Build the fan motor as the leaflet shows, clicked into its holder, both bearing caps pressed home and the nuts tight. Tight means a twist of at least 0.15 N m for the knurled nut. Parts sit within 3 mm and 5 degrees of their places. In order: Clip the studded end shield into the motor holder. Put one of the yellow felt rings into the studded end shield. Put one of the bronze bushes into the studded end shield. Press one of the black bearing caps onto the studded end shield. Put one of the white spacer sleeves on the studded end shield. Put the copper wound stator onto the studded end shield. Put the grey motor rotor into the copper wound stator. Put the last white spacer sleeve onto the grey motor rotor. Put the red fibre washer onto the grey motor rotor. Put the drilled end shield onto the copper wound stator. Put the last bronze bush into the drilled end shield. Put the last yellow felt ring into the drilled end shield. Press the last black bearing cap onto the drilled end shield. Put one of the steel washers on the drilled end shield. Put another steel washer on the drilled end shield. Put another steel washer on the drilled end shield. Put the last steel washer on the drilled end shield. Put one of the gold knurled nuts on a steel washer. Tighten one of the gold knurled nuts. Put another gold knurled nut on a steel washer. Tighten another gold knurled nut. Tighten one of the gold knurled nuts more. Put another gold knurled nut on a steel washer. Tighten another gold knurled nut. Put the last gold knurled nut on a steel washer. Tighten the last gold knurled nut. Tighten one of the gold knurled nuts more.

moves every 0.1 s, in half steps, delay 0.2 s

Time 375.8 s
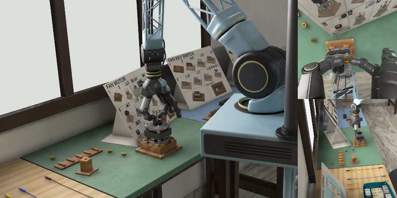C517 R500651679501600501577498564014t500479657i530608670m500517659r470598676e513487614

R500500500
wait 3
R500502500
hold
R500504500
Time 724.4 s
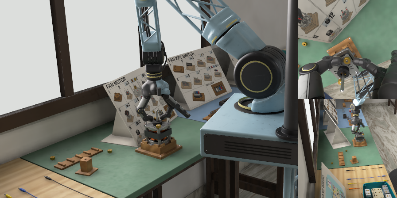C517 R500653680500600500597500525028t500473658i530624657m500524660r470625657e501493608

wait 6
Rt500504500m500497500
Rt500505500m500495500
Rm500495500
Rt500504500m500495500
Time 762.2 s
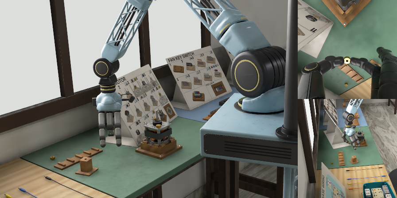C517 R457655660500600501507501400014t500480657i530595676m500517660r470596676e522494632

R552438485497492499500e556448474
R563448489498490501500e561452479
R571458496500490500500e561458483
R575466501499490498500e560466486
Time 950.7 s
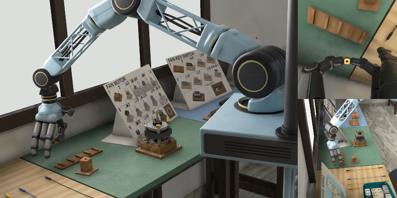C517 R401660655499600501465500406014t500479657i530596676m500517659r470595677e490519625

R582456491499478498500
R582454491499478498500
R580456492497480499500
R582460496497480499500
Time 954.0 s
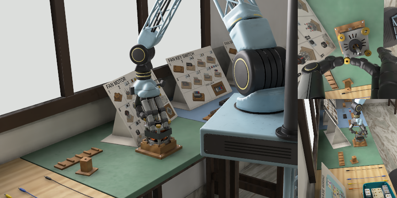C517 R490649667500600500553500415014t500479657i530596676m500517659r470595677e551485638

hold
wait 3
R503500501
R503504501
hold
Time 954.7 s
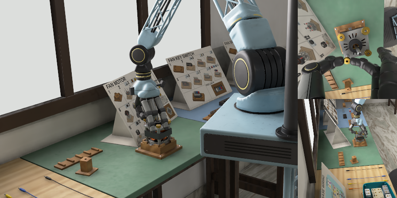C517 R490649667500600500553500415014t500479657i530596676m500517659r470595677e550485639

R500506500
R500506500
R500506500
R501504497t500506498i500499500m500493498
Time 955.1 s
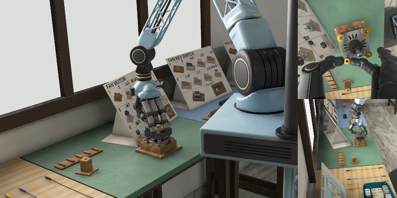C517 R490650668500600500553500415009t500480657i530596676m500513658r470595677e550486639

R501504497
R499506498i500499500m500493497
R502508499t500507497m500493498
R502508499
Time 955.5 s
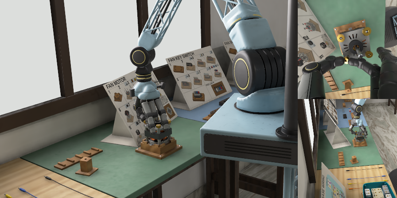C517 R490651667500600500553500415007t500481658i530595676m500511657r470595677e549486639

R502510499
Rt500507497
hold
hold
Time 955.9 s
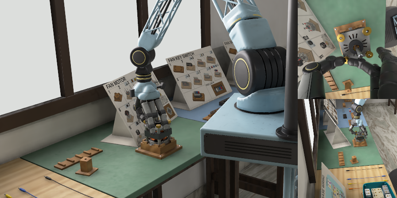C517 R490651667499600500553501415006t500481658i530594676m500510657r470595677e549486639

hold
hold
hold
hold
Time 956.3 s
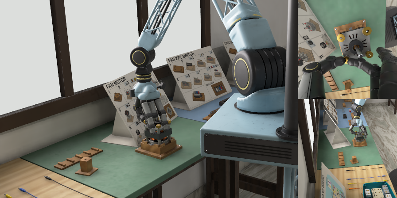C517 R490651667499600500553501415006t500481658i530594676m500510657r470595677e549486639

hold
hold
hold
hold
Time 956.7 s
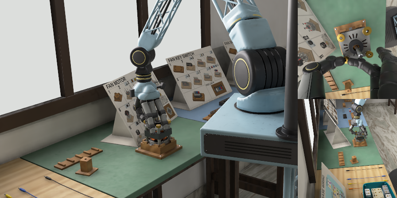C517 R490651667499600501553501415006t500481658i530594676m500510657r470595677e549486639

hold
hold
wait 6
R502506499t500506498i500506497m500497500r500505497
R502502499t500502499i500513494m500500501r500512493
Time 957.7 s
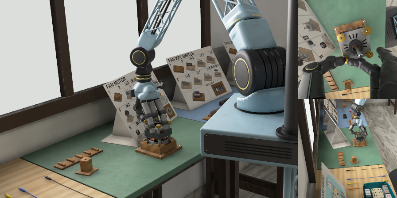C517 R490651667499600501553501415006t500481658i530594676m500510657r470595677e549486639

R504502498t500499500i500515492m500503502r500516491
Rt500498499i500515491m500505501r500516491
Rt500497500i500512492m500506501r500513492
Rt500495500i500511492m500507500r500510493
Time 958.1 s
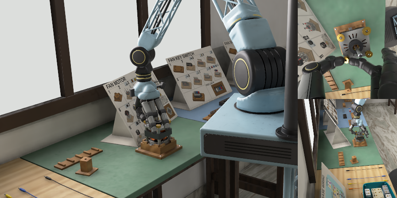C517 R490651667500600500553500415013t500479658i530610668m500515660r470611668e550486639

Rt500492500i500508493m500509500r500507494
Rt500495500i500506495m500506500r500506495
Rt500498500i500505496r500504496
Rr500505496
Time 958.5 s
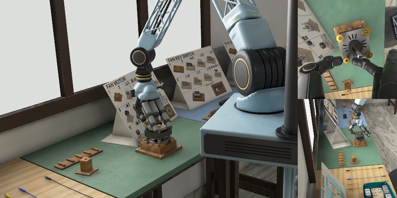C517 R490651667500600500553500415027t500473658i530620661m500524659r470620661e549486639

hold
hold
hold
R498502501t500501500i500502498
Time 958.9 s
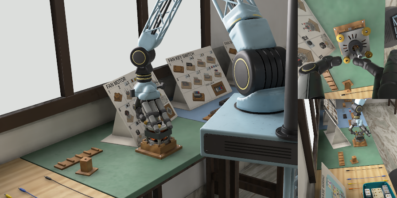C517 R490651667500600500553500415028t500473658i530623659m500525660r470625657e549486639

R498504501t500503499i500501499m500497499r500498502
R498506501t500502500i500502498m500499500r500499500
R500506500t500501500m500499500
R500504500t500503499i500500499m500496499r500498501
Rt500499500i500503497m500499500r500504497
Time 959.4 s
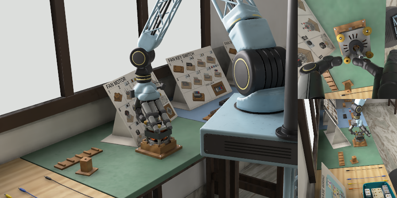C517 R490652667500600500553500415025t500475657i530622660m500523659r470622659e549487640

Rt500499501i500505496m500500501r500503497
Rt500499501i500505496r500506494
Rt500501501i500504497m500499501
Rt500505500m500495500
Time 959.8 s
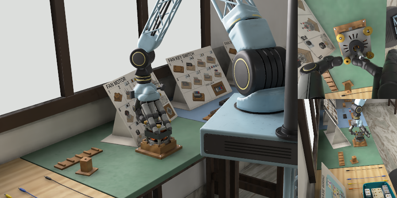C517 R490652667500600500553500415024t500475658i530624658m500522660r470619662e549487640

Rr500506495
Rt500505500m500495500
Rt500501500m500501500
Rt500500499i500499501m500497498r500501499
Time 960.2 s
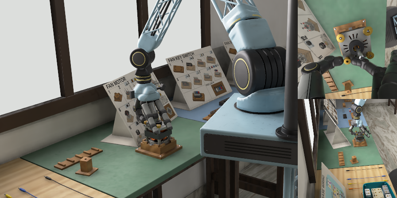C517 R490652667500600500553500415017t500479658i530624657m500519660r470621660e549487640

Rt500502497i500493506m500493496r500496503
Rt500504497m500490495r500492507
Ri500492506m500491496r500492506
R500500500t500505498i500492506m500491496r500492506
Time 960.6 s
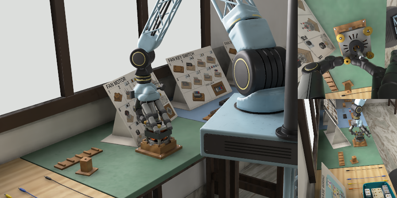C517 R490653667500600500553500415015t500479657i530621660m500518659r470621660e549487640

R500502500500504500500i500492506r500492506
R500502500500532500500i500492505r500492505
R500500500500564500500i500492505r500492505e469490475
R498500501500578500500i500492505r500493504
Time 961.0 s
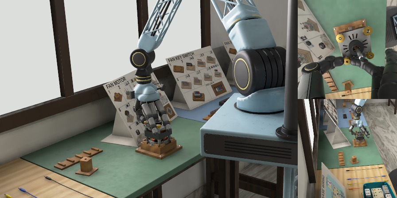C517 R490653667500600500550500413014t500479657i530611667m500517659r470612668e547487639

R500502500500580500500i500492505r500493504
R500500500500580500500i500492504r500494503
R500500500500574500500i500495502r500495503
R500500500500546500500i500497501r500496502
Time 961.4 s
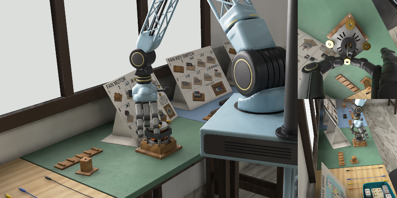C517 R490653667499600500494500400014t500480657i530601674m500517659r470602673e540485633

R501500502500516500500i500497501
hold
hold
Rt500502499m500495498
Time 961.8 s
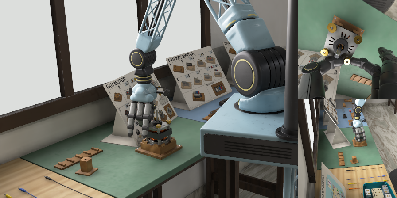C517 R490653667499600500466500406014t500480657i530596676m500517659r470597676e538484631

R500498500t500500499i500501500m500499500
Rt500499500m500501500
R500500500500494500500t500499500
R500500500500466500500t500499500
R500500500500436500500t500499500m500501500
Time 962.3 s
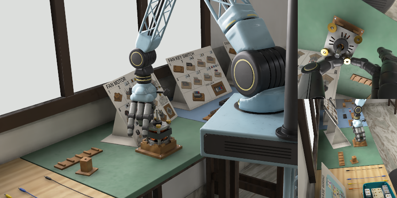C517 R490653667499600500467500406017t500478657i530596676m500519660r470597676e538484631

R500500500500422500500t500496500m500503500
R500500500500420500500m500503500
R500500500500420500500m500502499
R500500500500426500500t500499500i500513493m500502500r500513493
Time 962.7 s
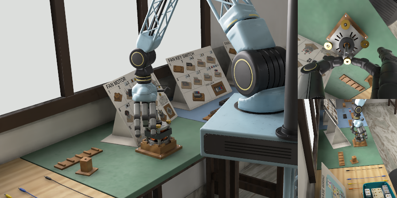C517 R490653667500600500513500401021t500476657i530596676m500521660r470597676e544486637

R500500500500454500500i500517490r500517490
Rt500500501i500516490r500520486
Ri500515489
Ri500512491r500510492
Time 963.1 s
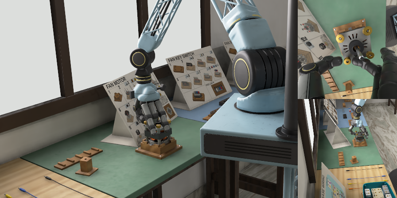C517 R490653667500600500554500416025t500474657i530609669m500523660r470610668e549487640

Ri500508493r500507495
R502500499500500500500i500504496
hold
hold
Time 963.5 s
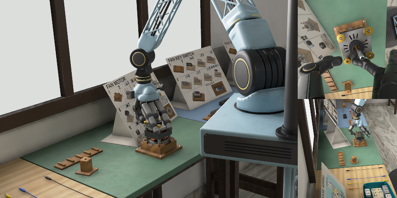C517 R490653667500600500554500416025t500475658i530623659m500523660r470624658e549487640

hold
Rt500504500m500497501
R502500499500506500500t500505500m500496501
R502500499500534500500t500505500m500495500
R499500498500564500500t500504500m500495500e468488473
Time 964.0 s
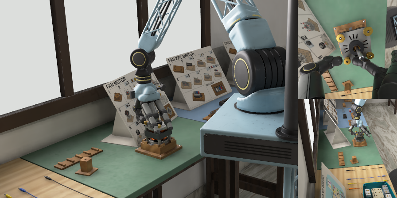C517 R490653667500600500553500415022t500476658i530624657m500522660r470624657e549487640

R498498496500578500500t500498500m500495500
R499498498500580500500t500500498i500499501m500497498
R500500500500580500500t500503497i500496503m500494496r500496503
R501500502500574500500t500506497i500493506m500492495r500493506
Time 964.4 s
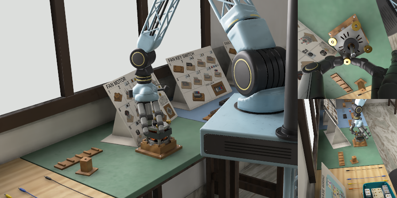C517 R490652667500600500509500400017t500477659i530624657m500517661r470624657e542485634

R500500500500546500500i500492506r500492506
Rt500506498i500492506m500491496r500492506
Ri500492506r500492506
R500498500t500506498i500492505r500492505
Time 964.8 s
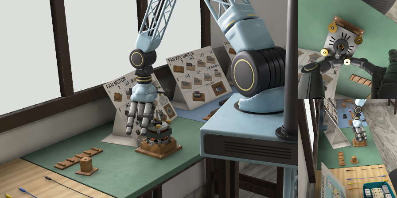C517 R490653667499600500466500406015t500479657i530617663m500517660r470617664e538484631

Ri500492505r500492505
Ri500492505r500492505
Rt500503499i500498501m500495498r500499501
Rt500499500i500505497m500499500r500505497
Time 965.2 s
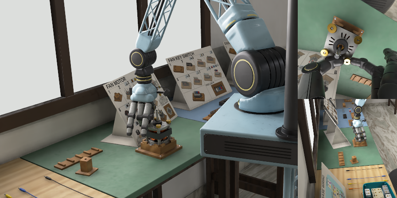C517 R490653667499600500467500406014t500479658i530607669m500517660r470607670e538484631

Rm500501500
R500500500t500499500i500504498
Rt500499499m500501499r500501499
Rt500499499
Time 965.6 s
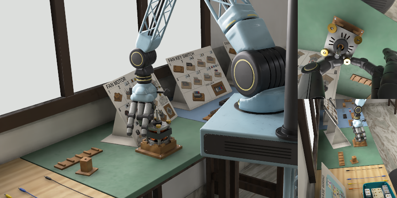C517 R490653667499600500467500406017t500478658i530610667m500518661r470610668e538484631

Rt500496499m500504499
Rt500496500
Rt500498500i500503498m500503500r500504498
Rt500500501i500508494r500509494
R500500500500482500500i500511492r500510492
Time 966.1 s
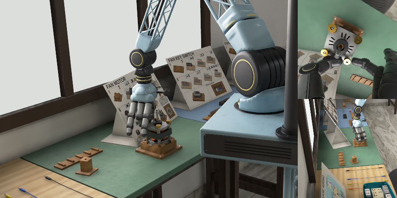C517 R490653667499600500467500406025t500474657i530611667m500522660r470612667e538484631

R500500500500450500500i500510493r500508493
R502500499500428500500i500506495r500506495
R502500499500420500500r500504497
R500498500500420500500i500502498r500502498
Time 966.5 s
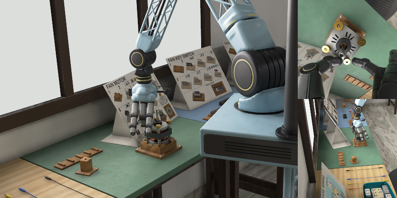C517 R490653667500600500498500400025t500475658i530623659m500522660r470622659e542485634

R498498501500420500500
R500500500500440500500r500501499
R500502500500472500500r500503497
hold
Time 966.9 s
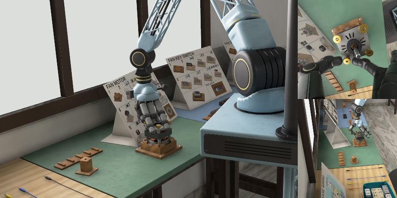C517 R490652667500600500551500414025t500475658i530624657m500522660r470621660e548487640

Rr500504496
Rr500503497
Rt500504500m500497501
Rt500505500m500496501
Rt500505500m500495500r500504496
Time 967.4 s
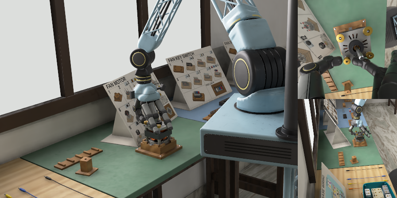C517 R490653667500600500554500416024t500475658i530624657m500522660r470621660e549487640

Rt500499500m500495500
Rm500495500
Rt500501499i500499501m500497498r500504496
Rt500505497i500494505m500494496r500501499
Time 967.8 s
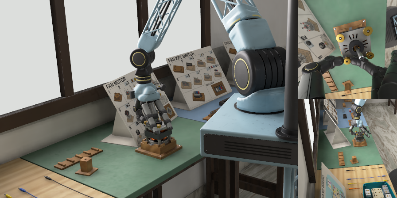C517 R490653667500600500554500416017t500477658i530624657m500517661r470620661e549487640

R500500500i500493506r500496503
R500498500500518500500t500502499i500492506m500497498r500494504
R500498500500550500500i500492506r500496503
R500498500500572500500i500492506
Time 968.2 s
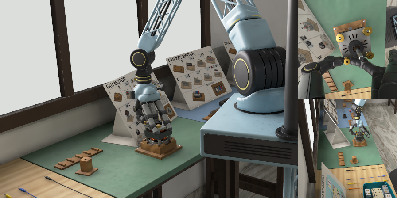C517 R490653667500600500549500413015t500478657i530618663m500517660r470612667e548487639

R499500498500578500500t500503499i500492505m500496498r500501499
R500500500500580500500i500492505m500495497r500501500e461488467
R500498500500580500500t500504498i500492505m500494497e461490467
R500498500500562500500i500492505m500493496r500501499e472494477
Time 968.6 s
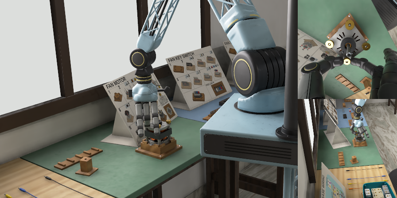C517 R490653667499600500494500400015t500479657i530608669m500517660r470608670e541485634

R502500499500530500500t500505498i500492504m500492496r500497502e487498491
Ri500494503r500495503e497500497
Rt500506498i500495502m500491496
Ri500496502
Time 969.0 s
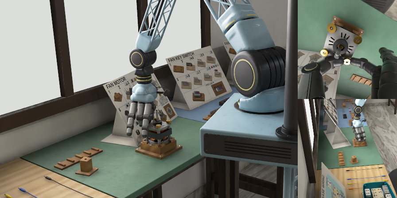C517 R490653667499600500466500406014t500479657i530598675m500517659r470606671e538484631

Rt500503499i500499500m500495498r500501500
Rt500499500i500502499m500499500r500502499
Rm500501500
Rt500499500
R500500500t500499499m500501499
Rt500499499m500501499
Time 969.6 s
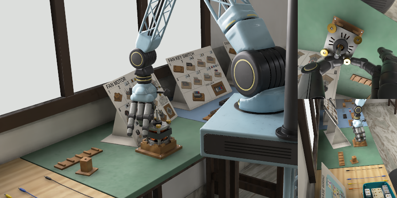C517 R490653667499600500467500406018t500477657i530598675m500519660r470606672e538484631

Rt500496500m500504500
Rt500496500m500503500
Rt500498500i500507497m500503500r500505497
Ri500515491r500511492
R500500500500482500500i500516490r500513490
R500500500500450500500t500501501i500516489r500509492
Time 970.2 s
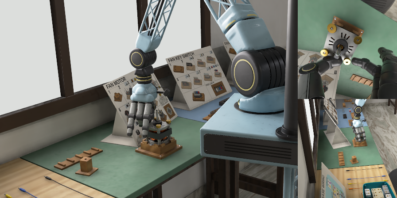C517 R490653667499600500467500406024t500474657i530602673m500522659r470609669e538484631

R501500502500426500500i500512491m500501501r500509493
R500500500500420500500i500509493r500508493
R500500500500420500500r500508493
R500500500500420500500r500505496
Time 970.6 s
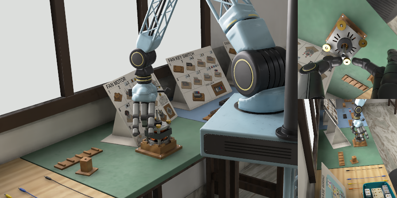C517 R490653667500600500506500400025t500475658i530620661m500523660r470617663e543486636

R500500500500438500500i500501499r500505496
R500500500500472500500r500505496
hold
hold
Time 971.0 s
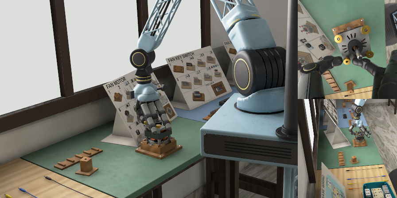C517 R490653667500600500554500416025t500475658i530624657m500523660r470623659e548487640

hold
Rt500503500m500496500
Rt500505500m500495500
Rm500495500
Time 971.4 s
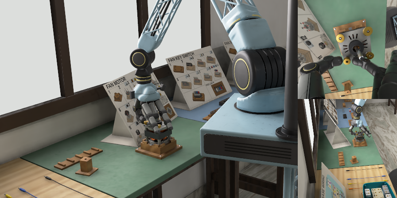C517 R490653667500600500554500416025t500475658i530625657m500523660r470625657e548487640

Rt500499500m500495500
Rt500499499m500499499
Rt500502498i500497502m500496497r500497502
Rt500505498i500493506m500493496r500493506
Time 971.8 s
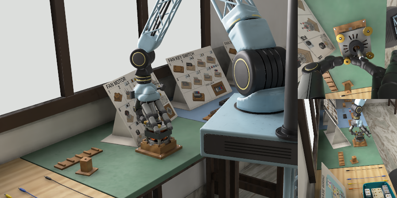C517 R490653667500600500554500416018t500477658i530625657m500518661r470625657e548487640

Rt500506497i500493506m500491495r500493506
R500498500500518500500i500492506m500492496r500492506
R500498500500550500500t500506498i500492506m500491496r500492506
R499498498500572500500i500492506r500492506
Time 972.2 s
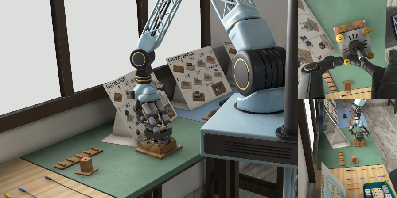C517 R490653667500600500549500413015t500479657i530617663m500517659r470617663e548487639

R500498500500580500500i500492505r500492505
R500498500500580500500i500492505m500491496r500492505
R500498500500580500500i500492505r500492505
R500498500500562500500i500492505r500492505
